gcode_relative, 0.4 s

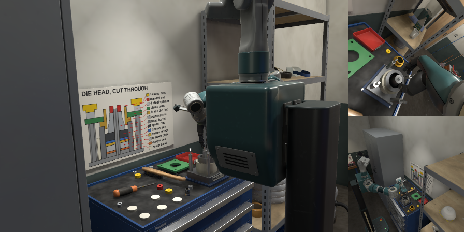R 460 -332 168, -3 -2 -100, 10 -99 2, 38, tips 15 20 124, 23 73 126, 6 73 125, -10 40 66, -21 39 59. Base. Camera -296 634 496, 69 -70 -16, -72 -70 -4

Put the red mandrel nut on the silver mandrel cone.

G91 G1 X-0.2 Y-0.6 Z10.9
